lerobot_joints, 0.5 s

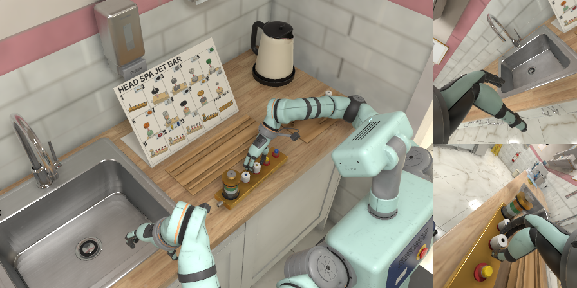R joints 85 45 -52 102 119 -83 10, 483 -6 56, 0 -1 -100, 8 100 -1, 33, tips 12 17 105, 20 62 105, 5 62 105. L joints 133 125 -77 115 136 -125 83, 356 478 272, 0 1 -100, -91 -42 -1, 81, tips 13 10 103, 18 -89 104, 3 -90 105. Torso joints 179. Base. Camera -88 690 1118, 50 -46 -73, -68 -73 -1
{"right_j1.pos": 84.6, "right_j2.pos": 45.5, "right_j3.pos": -51.9, "right_j4.pos": 101.8, "right_j5.pos": 118.7, "right_j6.pos": -83.5, "right_j7.pos": 9.8, "right_grip.pos": 41, "right_thumb_x.pos": 12.4, "right_thumb_y.pos": 16.6, "right_thumb_z.pos": 104.6, "right_index_x.pos": 19.8, "right_index_y.pos": 61.7, "right_index_z.pos": 105.1, "right_middle_x.pos": 5.4, "right_middle_y.pos": 62.0, "right_middle_z.pos": 105.5, "left_j1.pos": 132.6, "left_j2.pos": 124.8, "left_j3.pos": -76.6, "left_j4.pos": 114.5, "left_j5.pos": 136.3, "left_j6.pos": -125.0, "left_j7.pos": 83.2, "left_grip.pos": 100, "left_thumb_x.pos": 12.7, "left_thumb_y.pos": 10.3, "left_thumb_z.pos": 103.3, "left_index_x.pos": 17.8, "left_index_y.pos": -89.0, "left_index_z.pos": 104.3, "left_middle_x.pos": 3.4, "left_middle_y.pos": -89.5, "left_middle_z.pos": 105.2, "t1.pos": 178.7, "forward.pos": 0.0, "left.pos": 0.0, "turn_left.pos": 0.0}

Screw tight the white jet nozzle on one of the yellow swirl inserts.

{"right_j1.pos": 90.4, "right_j2.pos": 33.1, "right_j3.pos": -53.4, "right_j4.pos": 76.7, "right_j5.pos": 154.5, "right_j6.pos": -116.8, "right_j7.pos": -32.7, "right_grip.pos": 29, "right_thumb_x.pos": 12.4, "right_thumb_y.pos": 23.5, "right_thumb_z.pos": 104.6, "right_index_x.pos": 19.8, "right_index_y.pos": 57.7, "right_index_z.pos": 105.1, "right_middle_x.pos": 5.4, "right_middle_y.pos": 57.0, "right_middle_z.pos": 105.5, "left_j1.pos": 132.6, "left_j2.pos": 124.8, "left_j3.pos": -76.4, "left_j4.pos": 114.7, "left_j5.pos": 136.5, "left_j6.pos": -125.2, "left_j7.pos": 83.5, "left_grip.pos": 100, "left_thumb_x.pos": 12.7, "left_thumb_y.pos": 10.3, "left_thumb_z.pos": 103.3, "left_index_x.pos": 17.8, "left_index_y.pos": -89.0, "left_index_z.pos": 104.3, "left_middle_x.pos": 3.4, "left_middle_y.pos": -89.5, "left_middle_z.pos": 105.2, "t1.pos": 178.8, "forward.pos": 0.1, "left.pos": 0.0, "turn_left.pos": 0.0}
